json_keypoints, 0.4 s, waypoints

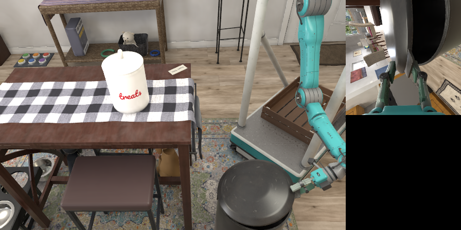R 843 384 728, 73 -44 -52, -39 36 -85, 36. Camera 1594 527 1815, -45 -56 -70, -74 67 -7
{"arm": {"points": [754.9, 436.4, 791.0, 853.7, 374.0, 752.1, 831.9, 394.2, 704.5]}}

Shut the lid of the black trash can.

{"arm": {"points": [738.7, 452.5, 725.5, 840.8, 391.3, 693.8, 819.1, 406.5, 644.3]}}
